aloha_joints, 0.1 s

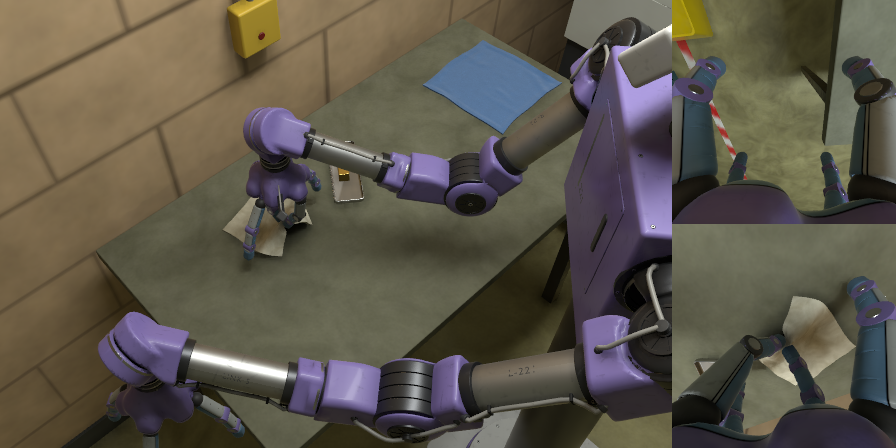R joints 31 -3 80 53 -143 86, 642 -235 54, 0 -1 -100, 87 -49 0, 0, tips 0 -10 180, 115 0 177, 0 9 179, -115 0 177. L joints 49 0 55 48 -131 138, 736 258 92, 0 0 -100, 0 -100 0, 195, tips 0 110 179, 110 0 179, 0 -110 179, -110 0 179. Camera 365 682 1244, 11 -61 -79, -99 -14 -3
[0.851, 0.000, 0.963, 0.830, -2.284, 2.401, 1.00, 0.000, 0.110, 0.179, 0.110, 0.000, 0.179, 0.000, -0.110, 0.179, -0.110, 0.000, 0.179, 0.535, -0.052, 1.391, 0.931, -2.501, 1.500, 0.00, 0.000, -0.010, 0.180, 0.115, 0.000, 0.177, 0.000, 0.009, 0.179, -0.115, 0.000, 0.177]

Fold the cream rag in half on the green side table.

[0.851, 0.000, 0.961, 0.829, -2.283, 2.400, 1.00, 0.000, 0.110, 0.179, 0.110, 0.000, 0.179, 0.000, -0.110, 0.179, -0.110, 0.000, 0.179, 0.622, -0.017, 1.300, 0.966, -2.496, 1.505, 0.00, 0.000, 0.016, 0.163, 0.115, 0.000, 0.177, 0.000, -0.023, 0.155, -0.115, 0.000, 0.177]
